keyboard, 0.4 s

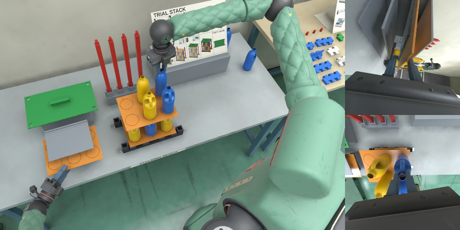R -12 882 778, 0 100 0, 84 0 55, 18. L -436 1183 435, 41 0 91, 0 -100 0, 30. Base. Camera 1997, 4 85 53, 100 -4 0

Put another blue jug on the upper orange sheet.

R> a1 f11 x18
